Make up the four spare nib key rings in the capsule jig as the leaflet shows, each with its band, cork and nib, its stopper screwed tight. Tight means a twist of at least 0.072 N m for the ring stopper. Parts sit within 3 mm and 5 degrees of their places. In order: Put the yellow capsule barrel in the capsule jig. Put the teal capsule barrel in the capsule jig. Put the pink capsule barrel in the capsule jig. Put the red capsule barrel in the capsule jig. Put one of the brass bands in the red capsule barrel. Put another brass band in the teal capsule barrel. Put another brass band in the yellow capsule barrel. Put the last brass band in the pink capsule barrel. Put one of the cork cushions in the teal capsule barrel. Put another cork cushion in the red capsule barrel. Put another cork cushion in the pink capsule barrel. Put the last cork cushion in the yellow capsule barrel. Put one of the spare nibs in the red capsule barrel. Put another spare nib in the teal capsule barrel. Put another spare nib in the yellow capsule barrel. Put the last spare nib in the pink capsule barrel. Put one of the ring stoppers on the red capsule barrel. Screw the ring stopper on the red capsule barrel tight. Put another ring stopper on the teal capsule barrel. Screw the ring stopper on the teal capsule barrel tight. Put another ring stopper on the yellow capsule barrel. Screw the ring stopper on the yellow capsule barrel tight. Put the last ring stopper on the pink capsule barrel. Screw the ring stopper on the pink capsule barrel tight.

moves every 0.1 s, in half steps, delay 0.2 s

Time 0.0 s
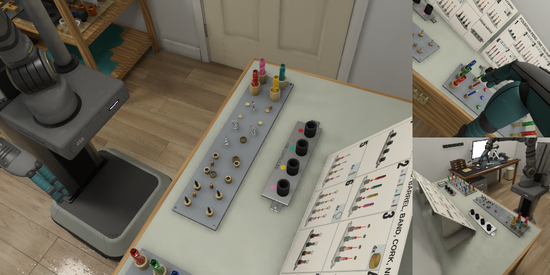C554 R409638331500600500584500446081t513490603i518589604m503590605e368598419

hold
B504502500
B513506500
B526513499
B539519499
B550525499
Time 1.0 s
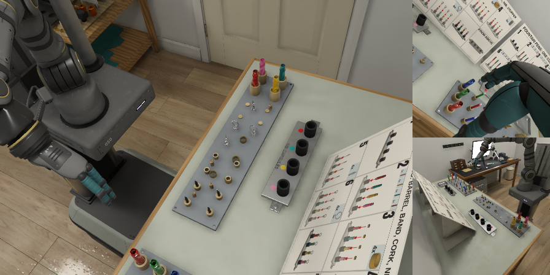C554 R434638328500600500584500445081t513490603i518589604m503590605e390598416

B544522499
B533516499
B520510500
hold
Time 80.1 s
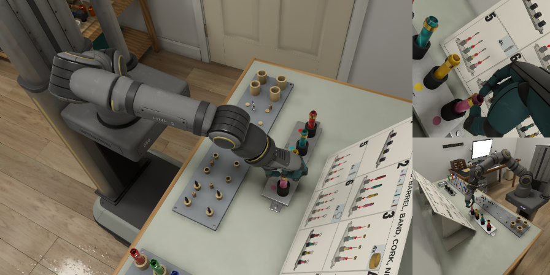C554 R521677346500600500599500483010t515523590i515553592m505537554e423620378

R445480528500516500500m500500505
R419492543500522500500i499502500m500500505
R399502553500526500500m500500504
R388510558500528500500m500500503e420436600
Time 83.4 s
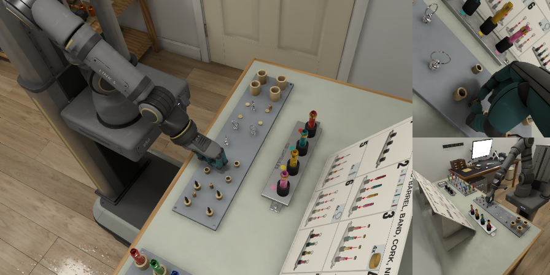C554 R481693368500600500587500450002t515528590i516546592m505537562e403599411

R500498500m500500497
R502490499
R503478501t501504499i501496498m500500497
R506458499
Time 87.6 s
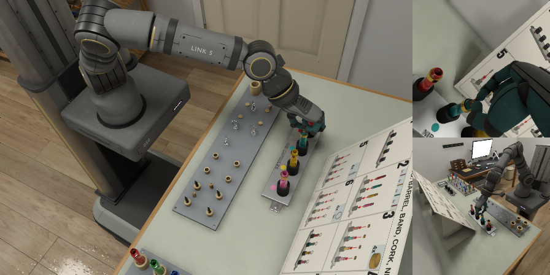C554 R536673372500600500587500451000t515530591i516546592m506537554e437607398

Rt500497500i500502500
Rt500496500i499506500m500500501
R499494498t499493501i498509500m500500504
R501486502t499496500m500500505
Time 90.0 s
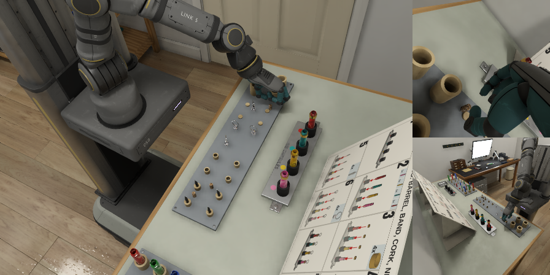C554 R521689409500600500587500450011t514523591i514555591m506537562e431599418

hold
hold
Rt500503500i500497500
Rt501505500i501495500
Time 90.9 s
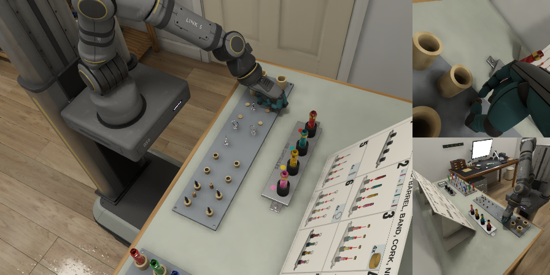C554 R521694409500600500587500450004t515528591i515551591m506537562e434600416

Rt500503500i501495500
Rt500501499i500498499
Rt500503498i500498498m500500498
Rm500500497
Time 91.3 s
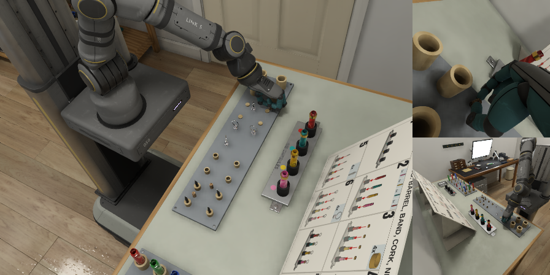C554 R521694409500600500587500450000t515528591i516546592m506537562e434600416

Rt501505498i501496498
R499498498m500500497
R499488498m500500497
R499476498
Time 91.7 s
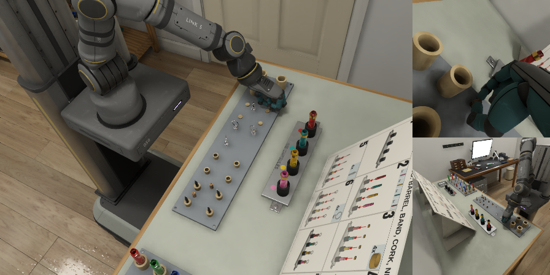C554 R521694409500600500587500450000t514529590i516546591m506537559e434600416

R504456494m500500497
R513440485
R531420464e486498489
R550410444e501508466
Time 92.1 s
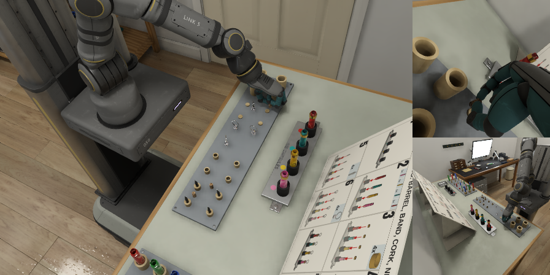C554 R521690409500600500587500450000t515529590i516546592m506537556e432599417

R568414426
R576428419
R578448419
R572466424
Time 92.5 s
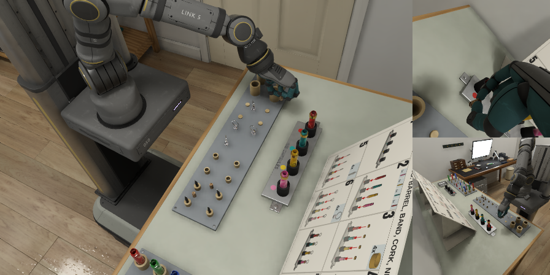C554 R528676401500600500587500450000t515529590i516546592m506537555e431600413

R553488440
R534504461
R515508481
hold
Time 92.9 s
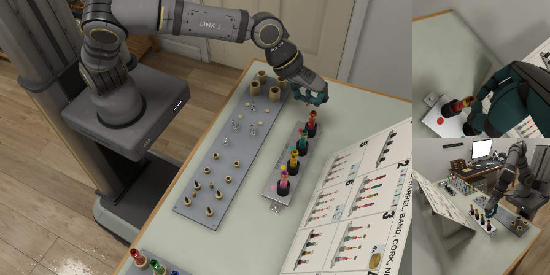C554 R541669388499600501587501451000t515529590i516546592m506537555e440607402

hold
hold
R499500498
R500504500
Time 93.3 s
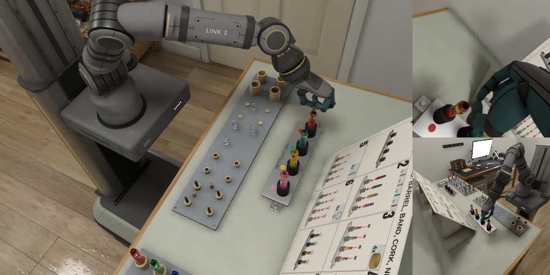C554 R543670385500600500587500451000t515529590i516546592m506537555e442608401

R499508503
R499510503
R499508503
R500506500
R502506499
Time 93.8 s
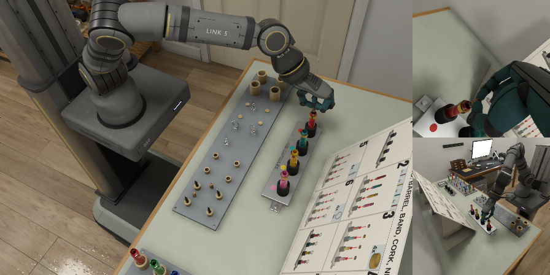C554 R543671386500600500587500451000t515529590i516546592m506537555e442608401

R502506499
R502508499
R500508500
hold
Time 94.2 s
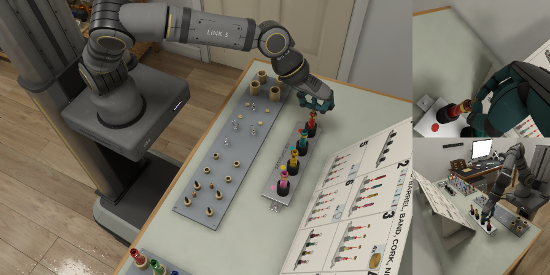C554 R543672386500600500587500450000t515529590i516546592m506537555e442609401

hold
R499502498
hold
hold
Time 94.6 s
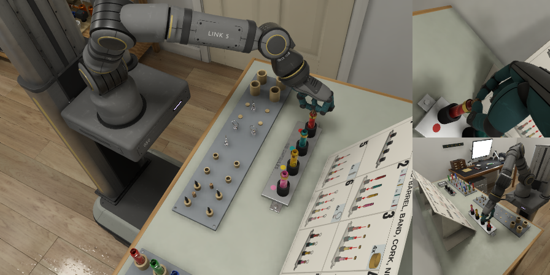C554 R543673386500600500587500451000t515529590i516546592m506537555e443609401

hold
Rt501503499
R500500500t500501499i500498499
Rt500499500i500501500
Rt500499500
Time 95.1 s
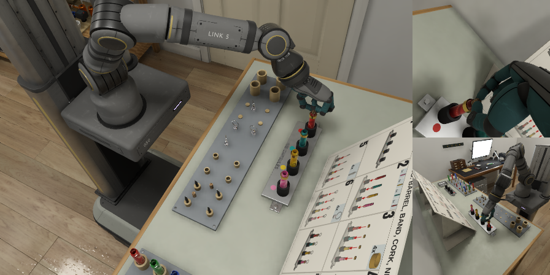C554 R543674386500600500587500451000t515529590i516546592m506537555e443609401

R499498498t500498500i500502500
R499494498t500498500i500503500
R498484496t500495500i500505500
R493474495t500495500i499507500m500500504
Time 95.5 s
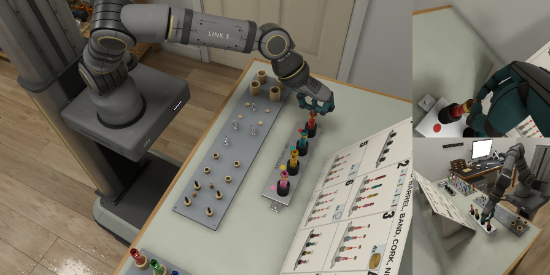C554 R543674386500600500587500451002t515528591i516547592m506537555e443609401

R470472486500498500500t500497500i499506500m500500505
R442474473m500500505
R416480457500496500500m500500504
R400486447e417464517
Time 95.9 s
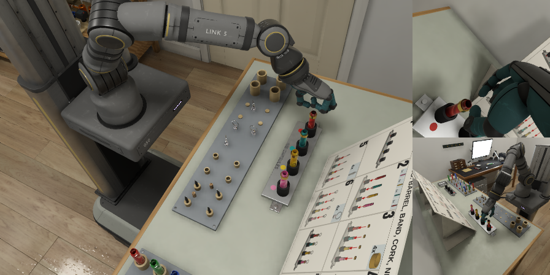C554 R542671385500600500587500451010t515523590i515554592m506537558e441608402

R390492441501496502500
R385500439501496502500m500500501
R388504442
R394508446501496502500
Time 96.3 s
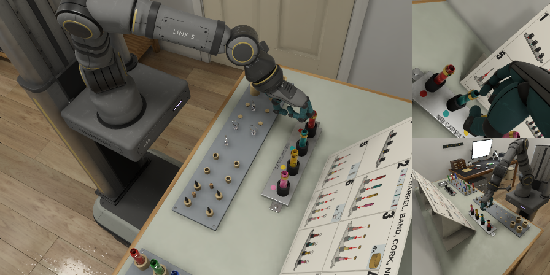C554 R526668377500600500588500452011t515523590i515555592m506537562e427601405

R398512448
R397516446501496502500e434500502
R394518446e419510480
R392520445500496500500e409518470
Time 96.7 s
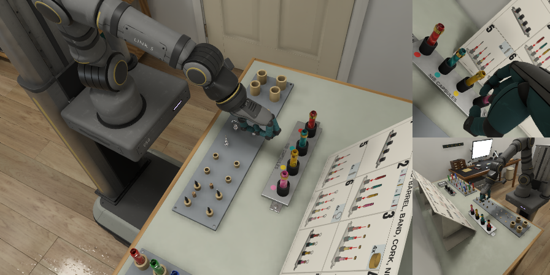C554 R509669369500600500589500454011t515523590i515556592m506536562e416598412

R390526445
R392532445501496502500
R398540444
R411550448501496502500
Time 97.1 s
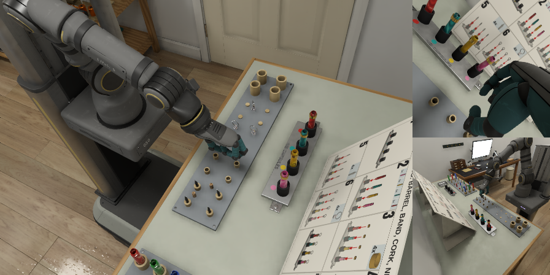C554 R489673359500600500590499456011t515523590i515556592m506536562e402600409

R431554456
R456550471
R478538482
hold
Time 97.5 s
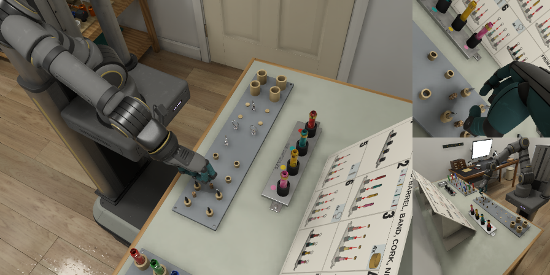C554 R472681350500600500591500458011t515523590i515556592m506536562e390605404

hold
R502502499
hold
hold
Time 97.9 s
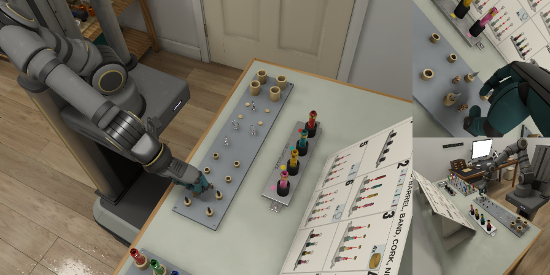C554 R469685348500600500591500458011t515523590i515556592m506536562e389607402

R504514498
R503530496
R504544496
R503542496
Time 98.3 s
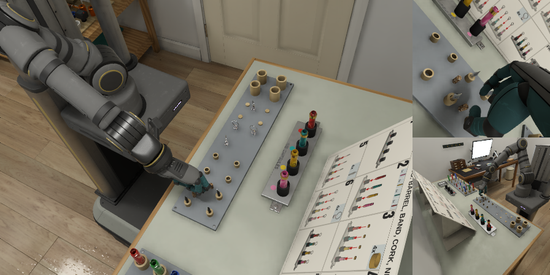C554 R470687348500600500591500458011t515523590i515556592m506536562e389607402

R504530498
R502514499
hold
Rt500503500i500497500
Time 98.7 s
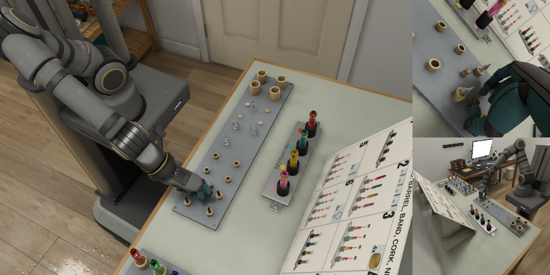C554 R470693348500600500591500458011t515523590i515556592m506536562e391608399

Rt500505500i500495500
Ri500495500
Ri501495500
Ri501495500
Rt500501500i501495500
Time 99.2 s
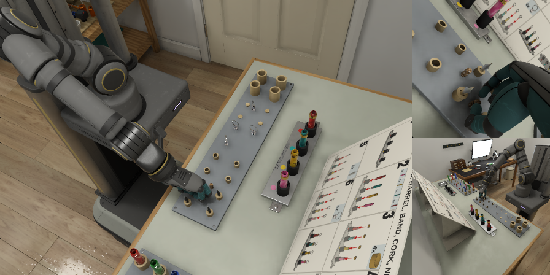C554 R470693348500600500591500458005t515527591i515552592m506536562e392608398

Rt500502500i500495500
Rt500503500
Rt500501499i500498499
Rt501503498i501497497m500500498
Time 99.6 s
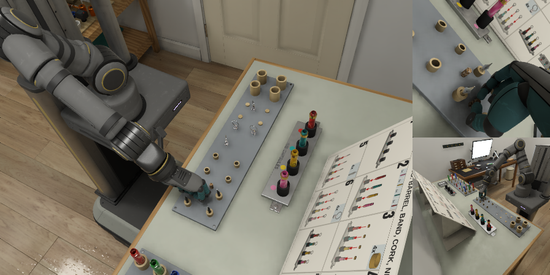C554 R470693348500600500591500458001t515528591i516547592m506536562e392608398

Rm500500497
Rt501505498i501495498
Rm500500497
R499492498m500500497
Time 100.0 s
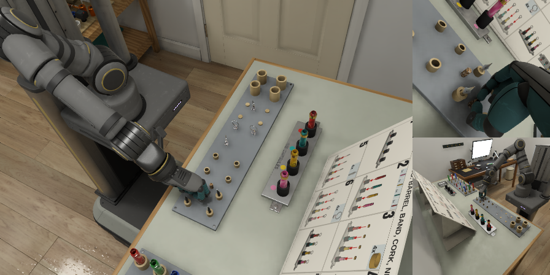C554 R470693348500600500591500458000t515529590i516545591m506537561e392608398

R499482498t500504498
R504464498
R513448500t500505498m500500498
R539430498
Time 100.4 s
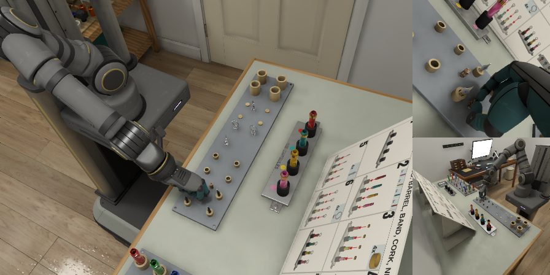C554 R470692347500600500591500458000t515529591i516545592m506537557e391607399

R565420496
R590422497m500501498
R606432498
R616446500
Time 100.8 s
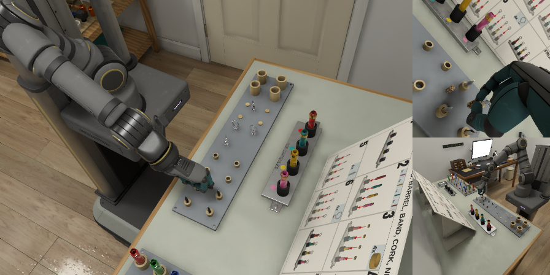C554 R475681347500600500591500458000t515529591i516545592m506537555e393605401

R623456499
R628466501
R629472503
R622484502
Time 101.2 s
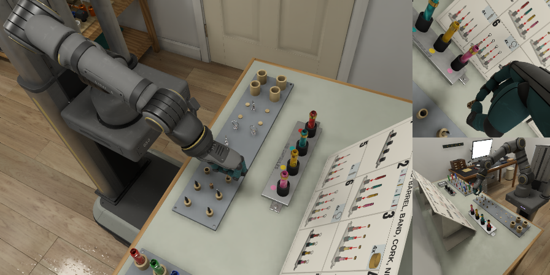C554 R494671347499600501591501458000t515529591i516545592m506538554e407604398

R606496501
R575512498
R546520497
hold
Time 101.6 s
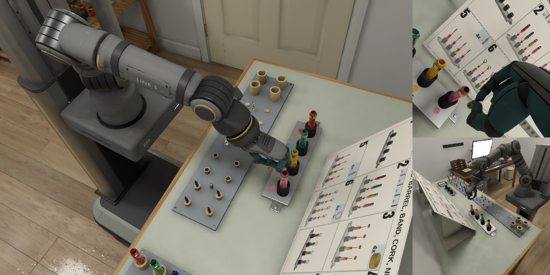C554 R515667347499600501591501459000t515529591i516545592m506538554e422608391

R505508497
hold
hold
hold
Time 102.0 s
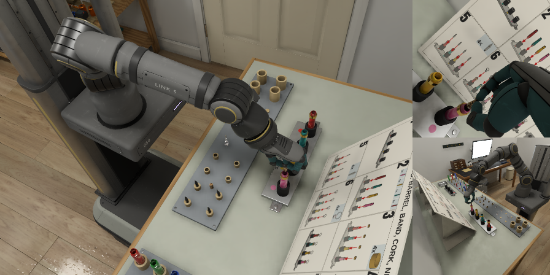C554 R521670347499600500591501458000t515529591i516545592m506538554e427610389

R500502500
R499504498
R501506497
R500508496
R501506497
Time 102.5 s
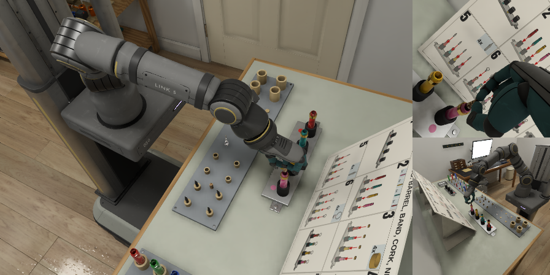C554 R521670347500600500591500458000t515529591i516545592m506538554e427610389

R499506498
R500506500
R502510499
R502512499
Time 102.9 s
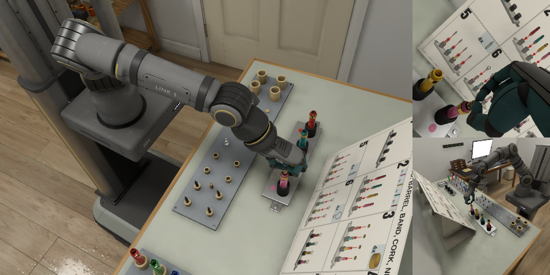C554 R521671346500600500591500458000t515529591i516545592m506538554e427611388

hold
hold
hold
hold
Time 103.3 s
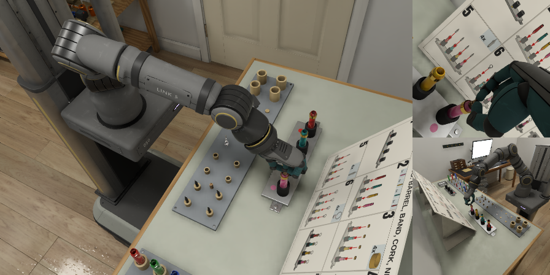C554 R521673346500600500591500458000t515529591i516545592m506538554e427611388

R499502498t500502499i500498499
Rt501500500i500499500
Rt500499500i500501500
Rt500498500i500502500
R499498498t500497500i500503500
R499492498t499493500i499510500m500499504
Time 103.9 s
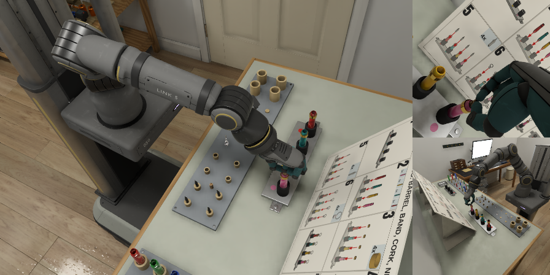C554 R521673346500600500591500458000t515528591i516545592m506538554e427611388

R496482500500504500500t500495500m500499506
R487474502500512500500t500498500i499507499m500499506
R466476508500534500500m499500505
R443484511500554500500
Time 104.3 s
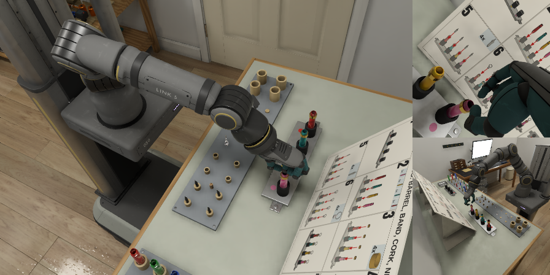C554 R521672346500600500591500458009t514523591i515553592m506537557e427611388

R420498515500572500500
R410506516500580500500m500500501
R405514516500582500500
R403518513500582500500
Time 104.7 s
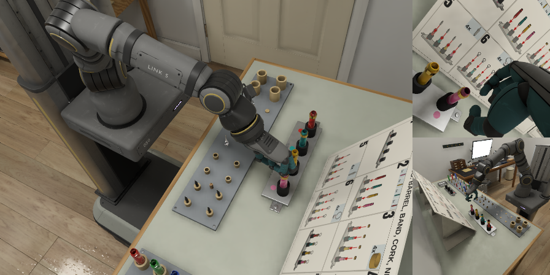C554 R513669348500600500576500435010t515524591i515555591m505537562e425603400

R402528509501582502500
R403538506501582502500
R407550506501578502500
R419558507499568503500
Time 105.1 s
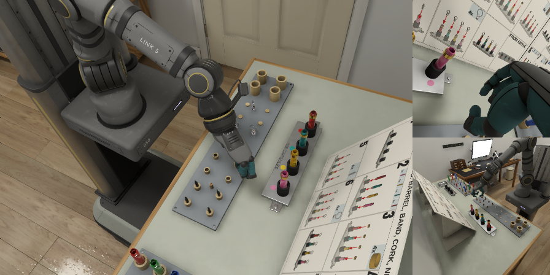C554 R496673351501600500537500407010t515523591i515556591m505536562e423598416

R441558507499546503500
R464550504499524503500
R485532501501508502500
R496514500
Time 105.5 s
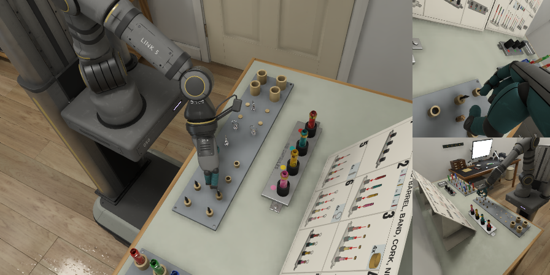C554 R481682353501600500496500400010t515524591i515556591m505536562e423597418

hold
R500500500500500500500
hold
hold
R499516498
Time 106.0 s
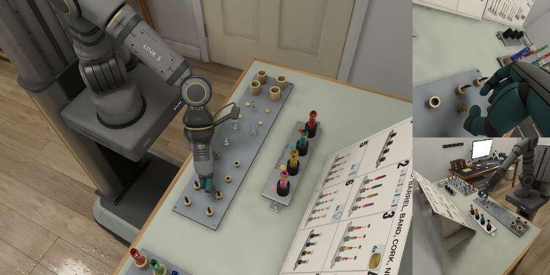C554 R479686353500600500492500400010t515524591i515556591m505536562e423598417

R499532498
R499544498e506508468
R499540498
R499526498
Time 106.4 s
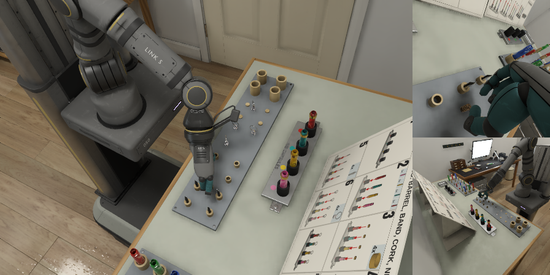C554 R479689353500600500492500400010t515524591i515556591m505536562e424598415

hold
hold
R500500500t500503500i500497500
Rt500505500i500495500
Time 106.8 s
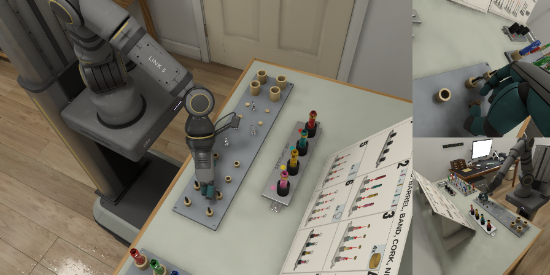C554 R479693353500600500492500400010t515524591i515556591m505536562e425599411

hold
Ri501495500
Ri501495500
Rt500501500i501495500
Rt500501500i500495500
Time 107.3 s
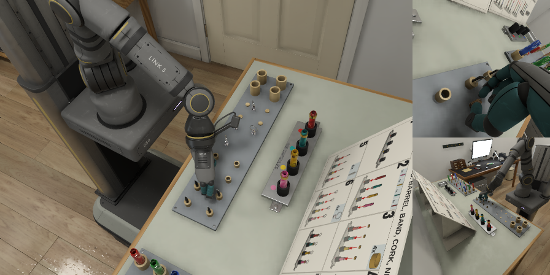C554 R479693353500600500492500400003t515528591i515551592m505536562e425599411

Rt500503500i500495500
Rt500501499i500499499
Rt501503497i501497497m500500498
Rm500500497
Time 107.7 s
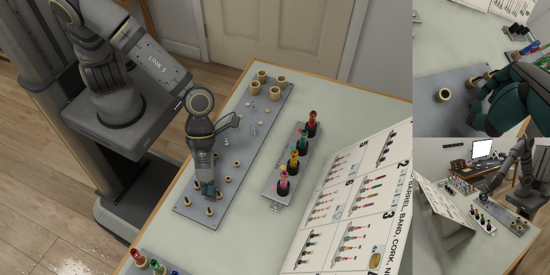C554 R479693353500600500492500400000t515529591i515546592m505536562e425599411

Rt501505498i501496498
R499498498t500505499m500500497
R499492498m500500497
R500482500
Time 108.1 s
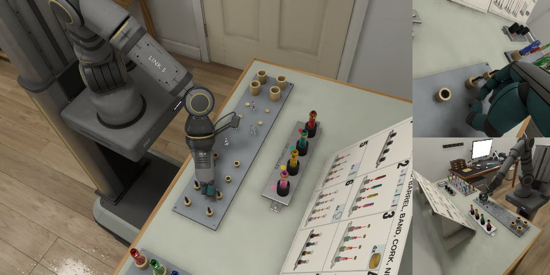C554 R479693353500600500492500400000t515529590i516546591m505536560e425599411

R501464502500498500500
R506446504500496500500m500500498
R522426504500486500500
R544412507500476500500
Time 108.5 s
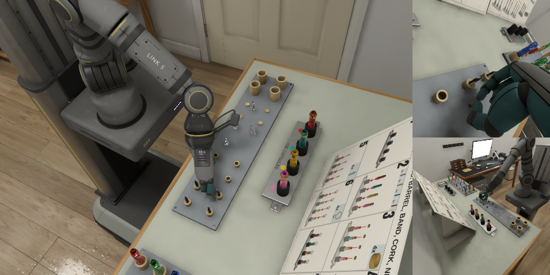C554 R479691353500600500492500400000t515530591i516546592m505536557e424598413

R570414510500466500500m500501499
R584424512500460500500
R595444511500456500500
R597456510500456500500
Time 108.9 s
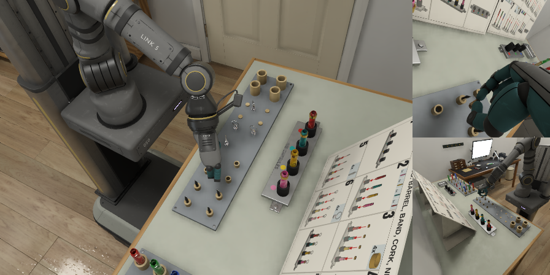C554 R485677354500600500504500400000t515530591i516546592m505537555e422597420

R600470512502456499500
R603478513502456499500
R603488513502454499500
R603494513499454498500
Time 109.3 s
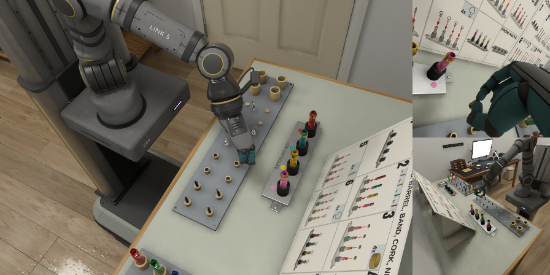C554 R500669356500600500527500404000t515530591i516546592m505537555e425598414

R596502512499458498500e538532438
R587510508499462498500
R563518504499474498500
R538522504499484498500
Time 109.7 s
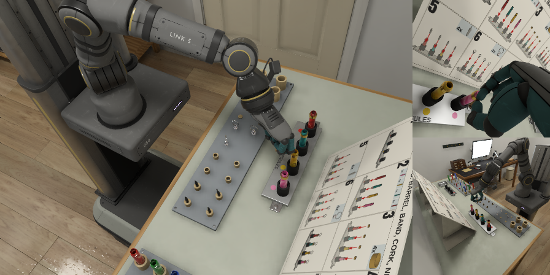C554 R520667359499600500555501416000t515530591i516546592m505537555e431603404

R515518504
hold
hold
hold
